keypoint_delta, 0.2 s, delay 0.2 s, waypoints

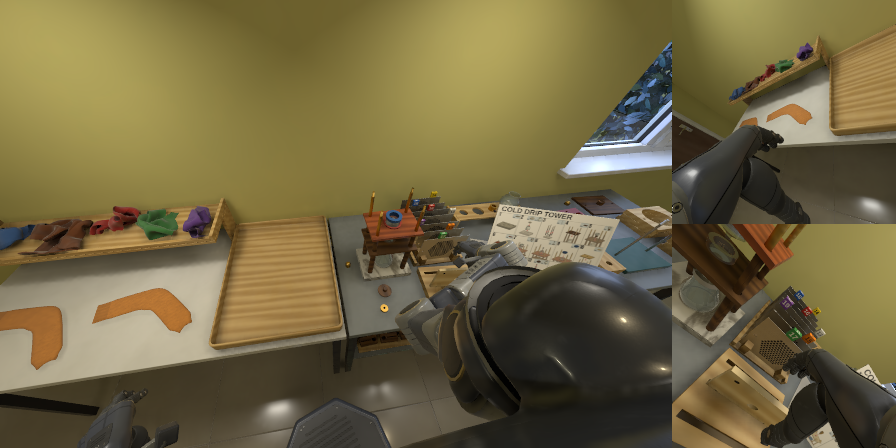R 461 683 462, 20 98 2, -8 -1 100, 87, tips 15 -3 124, 21 97 126, 4 101 126, -12 101 122, -28 100 105. L -384 609 29, -9 99 10, 67 13 -73, 96, tips 15 12 123, 21 -106 124, 4 -106 125, -13 -107 122, -28 -104 102. Base. Head -26 46. Camera 863, 0 72 70, 100 0 0

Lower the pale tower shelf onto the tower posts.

R501508501497500519501501478t500512500i500489500m500489500r500488500l500490504 L500500500 B500500500
